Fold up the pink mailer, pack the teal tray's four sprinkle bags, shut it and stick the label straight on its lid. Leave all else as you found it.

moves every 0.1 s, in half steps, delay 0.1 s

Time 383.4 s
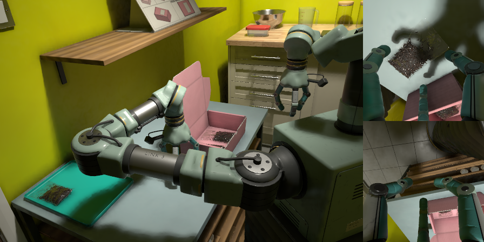C528 R587618477499600500405499469047t500468646i527516646m473516646e653579488 L487643444501600500418501557102t500548650i566462647m454473649e443591390

Lt500480498i504498499m513508499
Lt500481497m510506499
Lt500483496m507504498
Lt500484497
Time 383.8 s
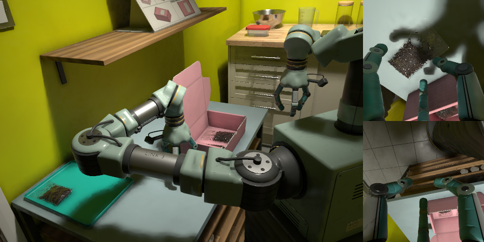C528 R587618477499600500405499469047t500468646i527516646m473516646e653579488 L487643444501600500418501557080t500526648i569460647m466481648e443591390

Lt500486496
Lt500486496
Lt500486495
Lt500487495
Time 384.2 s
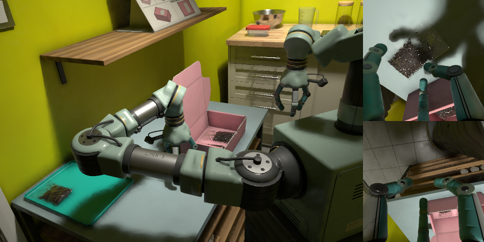C528 R587618477499600500405499469047t500468646i527516646m473516646e653579488 L487643444501600500418501557065t500507643i569460646m469482646e443591390

L502498499t500490495
L502502499t500494497
L501508497500498500500
L499512498t500499500
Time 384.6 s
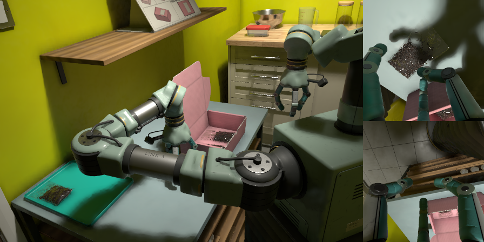C528 R587618477499600500405499469047t500468646i527516646m473516646e653579488 L487643444501600500418501557065t500495637i569460646m469482646e443591390

L499512498
L501512497500498500500
L502512499
L502512499500496500500
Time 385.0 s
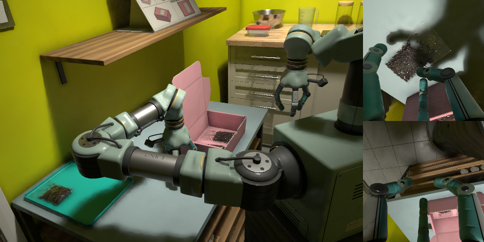C528 R587618477499600500405499469047t500468646i527516646m473516646e653579488 L486646444501600500417501556065t500494638i569460646m469482646e442593389

L502512499
hold
hold
L502498499
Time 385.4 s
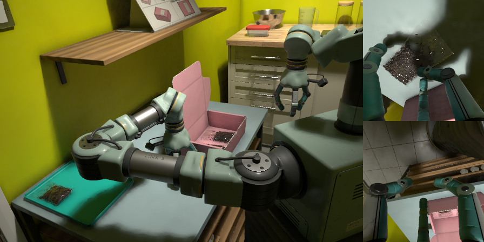C528 R587618477499600500405499469047t500468646i527516646m473516646e653579488 L486648444501600500416501555065t500494638i569460646m469482646e442594389

hold
hold
Lt500497497
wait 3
Lt500499499
Lt500499497
Lt500500498
Lt500500498
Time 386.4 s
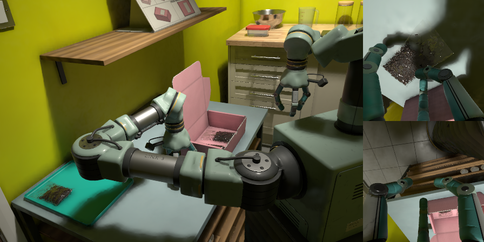C528 R587618477499600500405499469047t500468646i527516646m473516646e653579488 L486648444501600500416501555067t500491632i569460646m469482646e442594389

Lt500499497
Lt500498497
Lt500498497
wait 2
L501502497
L501504497
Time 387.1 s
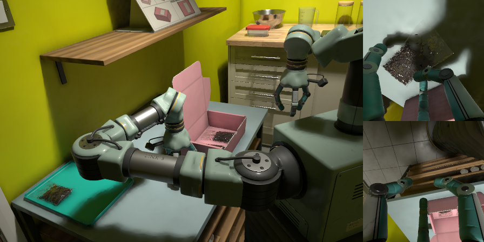C528 R587618477499600500405499469047t500468646i527516646m473516646e653579488 L486648444501600500416501555069t500488628i569460646m469482646e442594389

L501508497503500501500t500500498
L502506499
L503504498t500500498
Lt500499498
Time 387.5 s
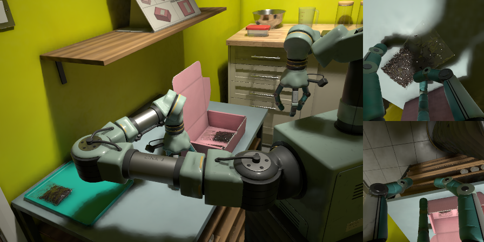C528 R587618477499600500405499469047t500468646i527516646m473516646e653579488 L486650444501600501416500555069t500488626i569460646m469482646e442595389

hold
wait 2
Lt500505505
Lt500505505
Lt500504504
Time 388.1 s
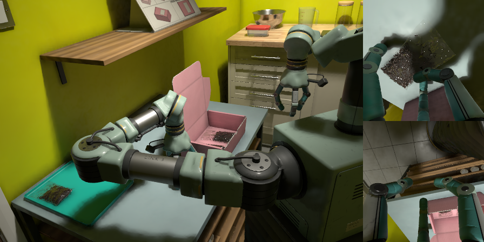C528 R587618477499600500405499469047t500468646i527516646m473516646e653579488 L486650444501600501416500555068t500490628i569460646m469482646e442595389

Lt500501502
Lt500501502
hold
Lt500501502
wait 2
Lt500500498
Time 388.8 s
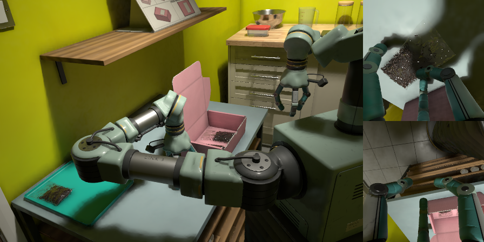C528 R587618477499600500405499469047t500468646i527516646m473516646e653579488 L486650444501600501416500555066t500493632i569460646m469482646e442595389

Lt500503500
Lt500501499
Lt500498497
Lt500497497
L501498497498500501500
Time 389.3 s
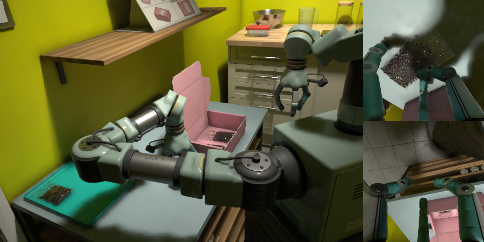C528 R587618477499600500405499469047t500468646i527516646m473516646e653579488 L486650444501600501416500555065t500494631i569460646m469482646e442595389

Lt500501503
L502498499498500501500t500502506
L502498499498500501500t500500502
Lt500499498
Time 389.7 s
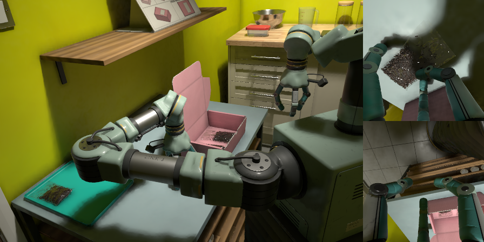C528 R587618477499600500405499469047t500468646i527516646m473516646e653579488 L486650443500600500416500555066t500493632i569460646m469482646e442595389

Lt500502499
Lt500501498
Lt500503502m500500501
Lt500502503m500499501
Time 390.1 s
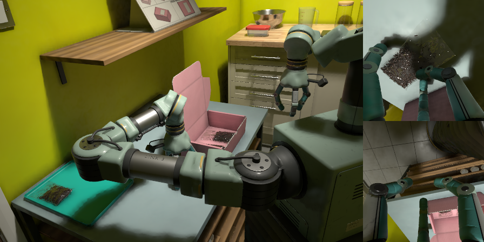C528 R587618477499600500405499469047t500468646i527516646m473516646e653579488 L486650443500600499416500555065t500493631i569460646m469482646e442595389

hold
Lt500501503m499499501
Lt500501503
Lt500502503
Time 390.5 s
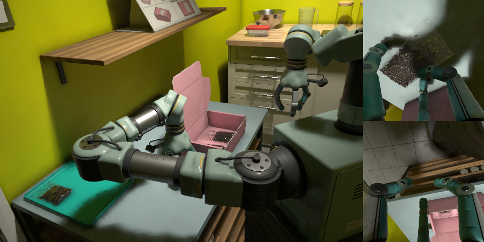C528 R587618477499600500405499469047t500468646i527516646m473516646e653579488 L486650443500600499416500555065t500494633i569460646m469482647e442595389

Lt500503505m499499499
Lt500506507m500500499
Lt500508507
Lt500507504
Lt500508502
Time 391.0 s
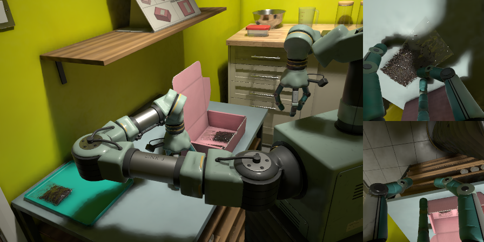C528 R587618477499600500405499469047t500468646i527516646m473516646e653579488 L486649443500600499416500555065t500495636i569460646m469482647e442595390

Lt500509502
Lt500507501
Lt500503501
Lt500500505
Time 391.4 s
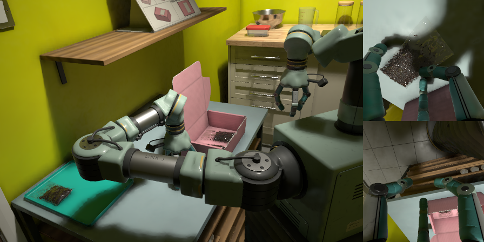C528 R587618477499600500405499469047t500468646i527516646m473516646e653579488 L486650443500600499416500555062t500500634i569460646m469482647e442595390

L502500496504500507500t500495503
L504500495506500513500t500495503
L504502495505500511500t500494502
L503502498t500496502
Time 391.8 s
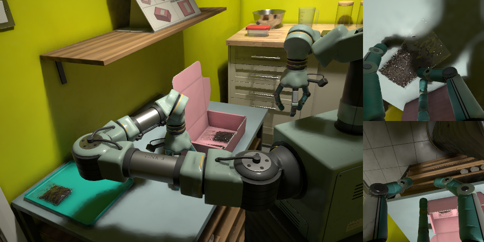C528 R587618477499600500405499469047t500468646i527516646m473516646e653579488 L486649443497600501417496555066t500493635i569460646m469482647e442594390

Lt500504506
Lt500518512
Lt500509503
Lt500509503i498501500m508505500
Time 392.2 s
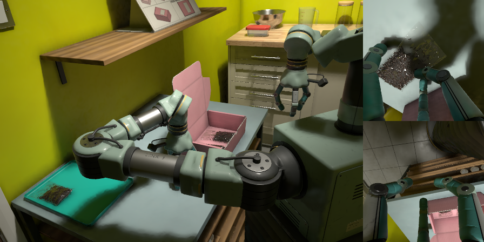C528 R587618477499600500405499469047t500468646i527516646m473516646e653579488 L486649443494600502417494555068t500490636i569460646m469482647e443594391

Lt500509503i489506503
Lt500509502i489506503m507504500
Li488507503
Lt500509502i486508503m503501500
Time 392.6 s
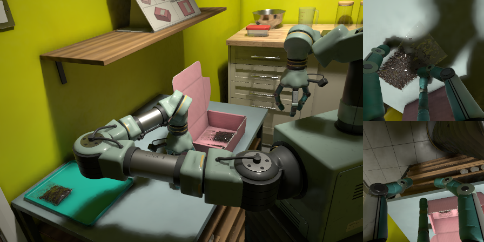C528 R587618477499600500405499469047t500468646i527516646m473516646e653579488 L487650443494600502417494555055t500497636i565463648m475486647e443594391

Lt500506501i486508503m506501499
Lt500501499i485507503m509500499
Lt500493496i485506503m511499498
Lt500495504m514498497
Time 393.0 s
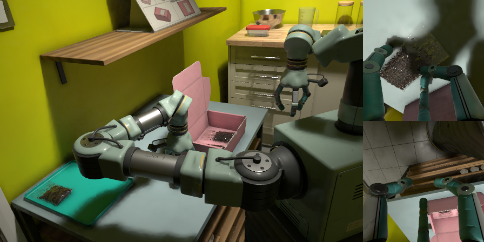C528 R587618477499600500405499469047t500468646i527516646m473516646e653579488 L487650443494600502417494555052t500502635i562466648m474488647e443594391

Lt500494502m516498495
hold
Lt500504505m504501498
Lt500512510m505503497
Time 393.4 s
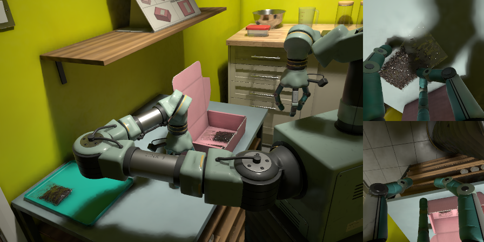C528 R587618477499600500405499469047t500468646i527516646m473516646e653579488 L486649444494600502417494555056t500493636i564464648m475485647e443594391

Lt500511506m507504497
Lt500507503m509504497
Lm509502498
Lt500501499m510498498
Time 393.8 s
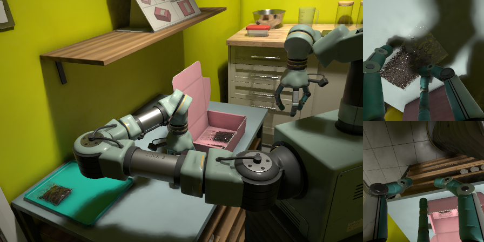C528 R587618476499600500405499469047t500468646i527516646m473516646e653579488 L487649443494600502417494555050t500498638i562465649m476489646e443594391

Lt500497497m511495499
L499506498501500502500t500493495m511494500
Lt500492494m510494501
hold
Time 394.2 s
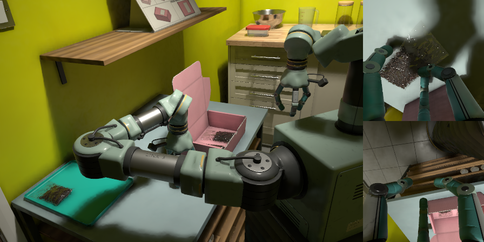C528 R587618477499600500405499469047t500468646i527516646m473516646e653579488 L487649443494600502417494555053t500494634i562465649m477489646e443594391

hold
Lt500500501m498501498
Lm493502498
Lt500501502m491503498
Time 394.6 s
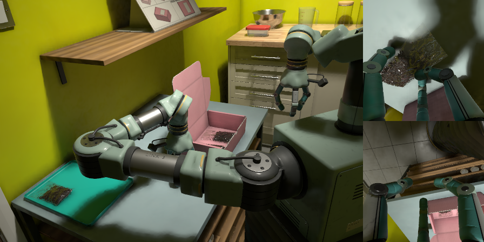C528 R587618477499600500405499469047t500468646i527516646m473516646e653579488 L487649443494600501417494555052t500491632i558467650m478486647e443594391

Lm493502499
Lt500500502m500501500
Lt500500501m505499501
L501500502t500501500
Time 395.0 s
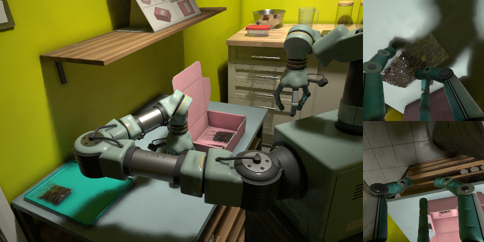C528 R587618477499600500405499469047t500468646i527516646m473516646e653579488 L486649443494600501417494555055t500490632i557467650m471489646e443594391

L500496500t500502500m504499500
L502492499t500503501m503499500
L502490499t500501501i492504501m506499499
Lt500499500i491504501m509498499
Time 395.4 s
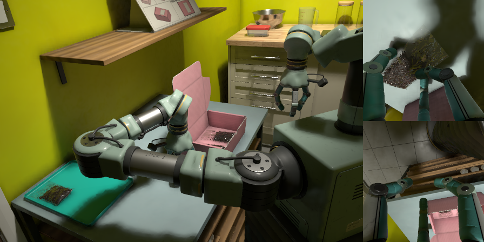C528 R587618477499600500405499469047t500468646i527516646m473516646e653579488 L486649443494600501417494555050t500492633i554468650m474487647e443594391

Lt500498499i490504501m513499497
Li489504501m515499496
Li488504501m517500495
Lt500491493i505497500m500494499
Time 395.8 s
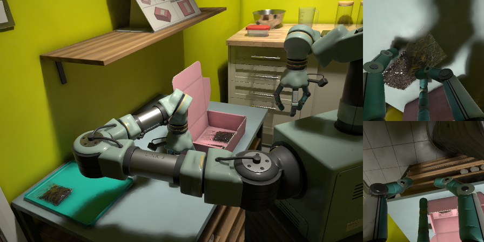C528 R587618477499600500405499469047t500468646i527516646m473516646e653579488 L486648443494600502417494555050t500491632i553470650m474485648e443593391

Lt500486489i499500502m490492501
Lt500488490i496502503m488492502
Lt500494493m485495502
Lt500498496i504498500m486496500
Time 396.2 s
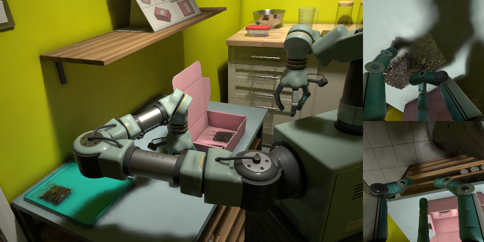C528 R587618477499600500405499469047t500468646i527516646m473516646e653579488 L486648443494600503417493555067t500478622i553470652m465478649e443593390

Lt500499497i508495499m490497499
Lt500499496i510494497m493497498
Lt500499496i511493496m497498498
Lt500499496i511493496
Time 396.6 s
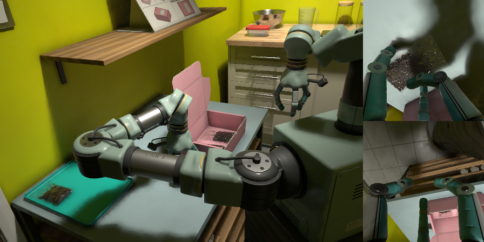C528 R587618477499600500405499469047t500468646i527516646m473516646e653579488 L486648443494600503417493555082t500476616i561465651m453474648e443593390

Lt500499496i509495497m500499499
Lt500499495
Lt500499496i502499499
hold
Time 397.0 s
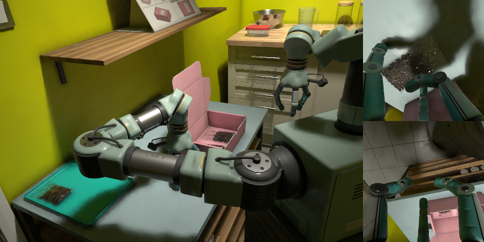C528 R587618477499600500405499469047t500468646i527516646m473516646e653579488 L486648443494600503417493555091t500475611i571459648m453473647e443593390

Lt500500498i500500499
L501498497t500501498
L503500493498496497500t500501498
L507500488497494492500t500500497
L507502486496492491500t500500497
L506502487496492491500t500500496
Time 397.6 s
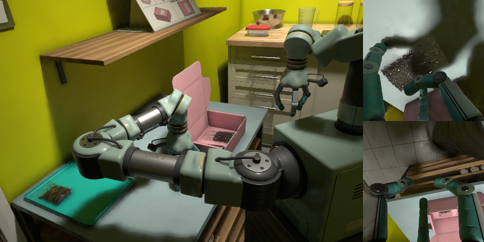C528 R587618477499600500405499469047t500468646i527516646m473516646e653579488 L487649442496600501416496553091t500475607i571459647m453473647e442594390

L503502491498494494500t500500497
hold
hold
Lt500499501
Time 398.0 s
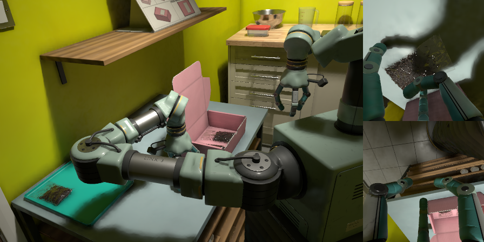C528 R587618477499600500405499469047t500468646i527516646m473516646e653579488 L487649441500600500413500550091t500475602i571459647m453473647e442595388

hold
Lt500499502i500500499
Lt500500501i494504502
Lt500501498i493504502
Lt500501498i492504502
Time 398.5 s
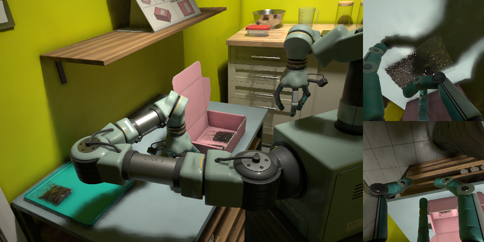C528 R587618477499600500405499469047t500468646i527516646m473516646e653579488 L487649441500600500413500550091t500474604i569460647m453473647e442595388

Lt500501498i494503501
Lt500501498i495503500
Lt500500499i495503501
Li495503500
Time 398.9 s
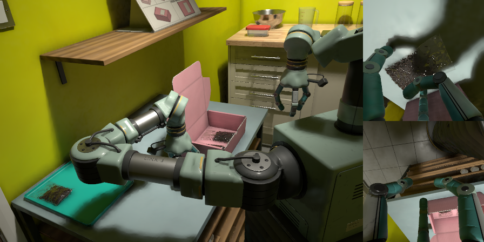C528 R587618477499600500405499469047t500468646i527516646m473516646e653579488 L487649441500600500413500550082t500475601i560466649m453473647e442595388

Li495503500
Lt500500501i496502500
Lt500500501i496502499
Lt500500501i496502499
Lt500499501i496502499
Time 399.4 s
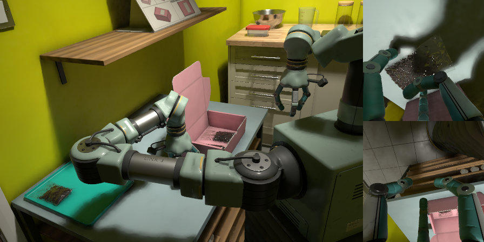C528 R587618477499600500405499469047t500468646i527516646m473516646e653579488 L487649441500600500413500550077t500474602i552470648m453473647e442595388

Lt500499502i496503499
Li496503499
L502496499497500502500t500500503i496502499
L502496499493500504500
L502496499493500504500t500500503
hold
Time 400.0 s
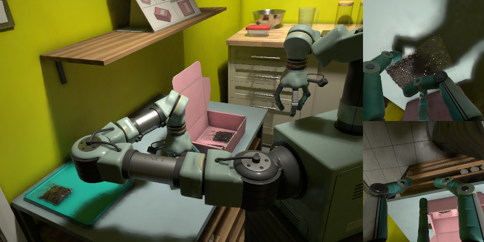C528 R587618477499600500405499469047t500468646i527516646m473516646e653579488 L487649441499600498413500550073t500474606i546473647m453473647e442595390

hold
Lt500500498
hold
Lt500500498i492505500m510505500
Li489507500m512507500
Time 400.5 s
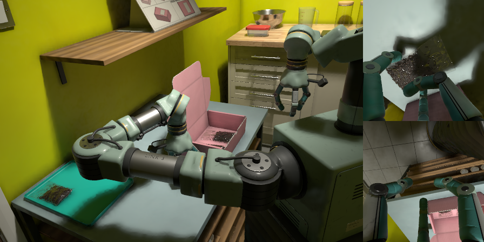C528 R587618477499600500405499469047t500468646i527516646m473516646e653579488 L487649440498600497413500550072t500474605i545473647m453473647e442594390

Lt500500501i489507500m512507500
Li490506500m510506500
Lt500500502i490506499m507504499
Li489505499m510505499
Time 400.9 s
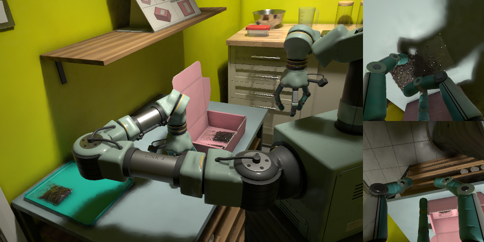C528 R587618477499600500405499469047t500468646i527516646m473516646e653579488 L487649440498600496413500550052t500473606i534481647m467482647e443594390

Li488505498m511506498
L502498499500500500500i488504498m511505498
Lm511504498
Li488502498m509501498
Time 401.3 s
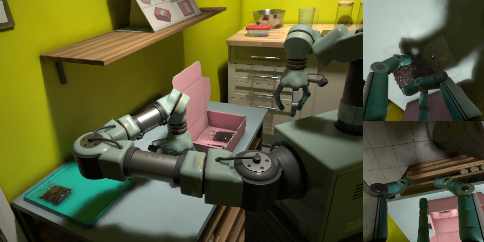C528 R587618477499600500405499469047t500468646i527516646m473516646e653579488 L488649440498600496413500550045t500473607i530484647m472485646e443594390

Li487501497m508499498
Li486499497m506497499
Li486498496m504495499
Li486498496m502494499
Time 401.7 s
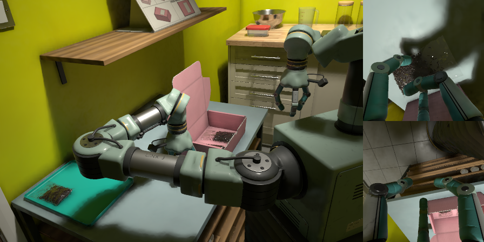C528 R587618477499600500405499469047t500468646i527516646m473516646e653579488 L487649440498600496413501550045t500473607i528483646m473482646e443594390

L502500499i488498497m501496500
L502494499
L503486498i514503503m495507501
Li518502503m495509501
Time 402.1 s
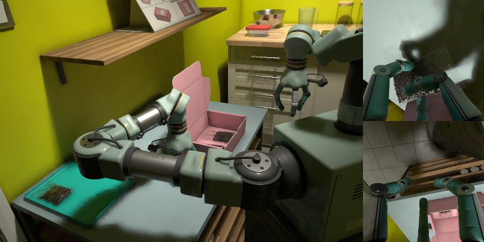C528 R587618477499600500405499469047t500468646i527516646m473516646e653579488 L487649440498600496413500550042t500473607i519481644m473479646e443594390

L502490496i515502503
Li502500500m501500500
Li495499500m503497500
hold
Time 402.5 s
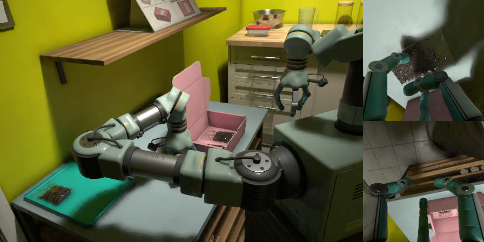C528 R587618477499600500405499469047t500468646i527516646m473516646e653579488 L487647440498600496413500550050t500473607i534483647m469485647e443593390

Li489502499m510502499
Li489501500m511501500
Li489500500
Li488499499
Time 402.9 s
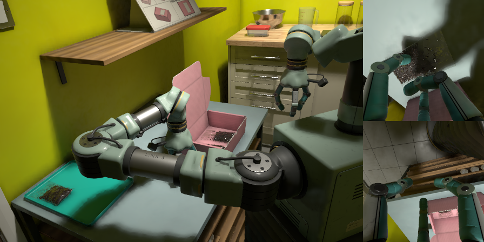C528 R587618477499600500405499469047t500468646i527516646m473516646e653579488 L488647440498600496413500550048t500473607i532484648m470485648e443593390

L502502499i487499498
hold
hold
hold
hold
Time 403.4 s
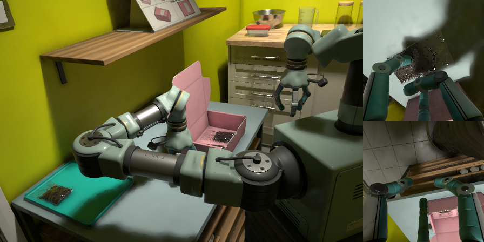C528 R587618477499600500405499469047t500468646i527516646m473516646e653579488 L488646440498600496413501550047t500473607i530483648m470485649e443593390

hold
L502480499503512498500
L502462499505524497500e501476490
L502462499506522498500
L502478499504512499500i496500499
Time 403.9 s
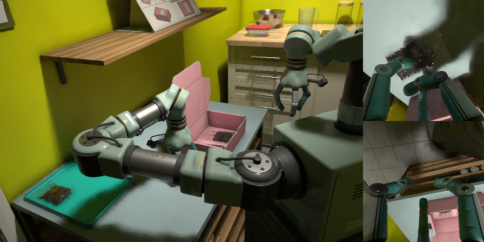C528 R587618477499600500405499469047t500468646i527516646m473516646e653580488 L488644440499600497417501556039t500473607i521482647m477485648e443591390

hold
L502496499i499500500
hold
L503498498500502500500t500513519i500508500m503505499
L507496493500508500500t500549538i507504500m496501499
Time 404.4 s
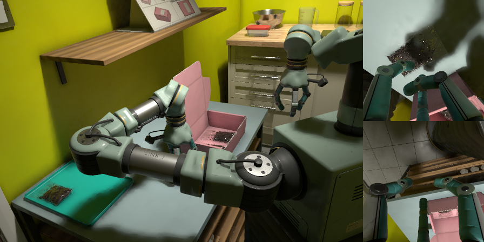C528 R587618477499600500405499469047t500468646i527516646m473516646e653580488 L488641440499600499420500560035t500474608i518482646m479485647e443590389

L512496490500514500500t500560534i514498500m488495499
L518494484500524500500t500552517i520490500m481489500
L523494480502532499500t500536504i523487500m477487500
L525494479502538499500t500531501i524486500m476486500
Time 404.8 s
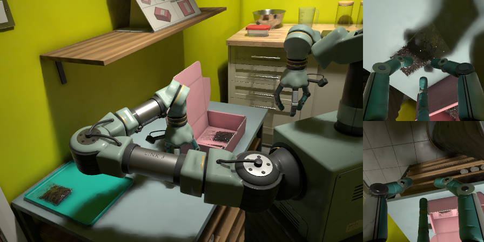C528 R587618477499600500405499469047t500468646i527516646m473516646e653580488 L489641439499600499425500566051t500531646i530483646m470482647e443589388

L525494479502540499500t500522500
L522496483500540500500
L519496485500540500500
L513498487499538498500t500501500
